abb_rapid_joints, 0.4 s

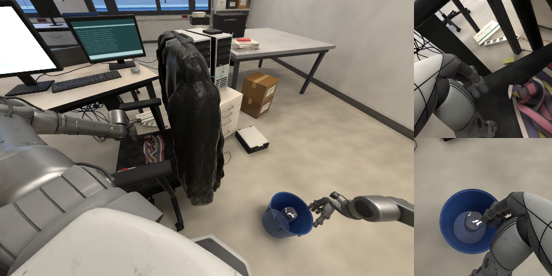R joints 63 62 -99 84 -90 35 -133, 540 -272 477, -44 27 -86, 88 -7 -47, 91, tips 10 -3 134, 25 105 136, 7 105 136, -11 105 132. L joints -9 94 -38 95 40 -38 100, 405 760 552, -4 -7 -100, -51 -86 8, 49, tips 13 -18 134, 24 -83 135, 6 -83 135, -11 -85 131. Torso joints 479. Camera 122 44 1179, 59 37 -72, 53 -85 0
T_ROB_R: MoveAbsJ [62.8,61.6,-99.5,84.0,-90.1,34.7,-133.1], vmax, fine, tool0;
T_ROB_R: g_MoveTo 91.0;
T_ROB_R: Set_thumb [9.9,-2.5,134.0];
T_ROB_R: Set_index [24.9,104.8,135.6];
T_ROB_R: Set_middle [6.7,104.6,135.6];
T_ROB_R: Set_ring [-11.3,105.0,131.5];
T_ROB_L: MoveAbsJ [-8.6,93.6,-37.6,95.3,40.4,-37.9,99.8], vmax, fine, tool0;
T_ROB_L: g_MoveTo 49.0;
T_ROB_L: Set_thumb [13.3,-18.1,134.0];
T_ROB_L: Set_index [24.4,-83.3,135.0];
T_ROB_L: Set_middle [6.4,-83.3,135.5];
T_ROB_L: Set_ring [-11.3,-84.7,131.5];
Set_torso [478.8];

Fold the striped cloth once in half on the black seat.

T_ROB_R: MoveAbsJ [62.9,61.6,-99.5,84.0,-90.2,34.7,-132.9], vmax, fine, tool0;
T_ROB_R: g_MoveTo 91.4;
T_ROB_R: Set_thumb [9.5,-2.5,134.0];
T_ROB_R: Set_index [25.3,105.0,135.6];
T_ROB_R: Set_middle [6.7,104.5,135.6];
T_ROB_R: Set_ring [-11.3,104.7,131.4];
T_ROB_L: MoveAbsJ [-19.4,87.6,-30.4,103.9,3.8,-46.9,119.8], vmax, fine, tool0;
T_ROB_L: g_MoveTo 49.2;
T_ROB_L: Set_thumb [13.0,-18.7,134.3];
T_ROB_L: Set_ring [-11.3,-84.6,131.4];
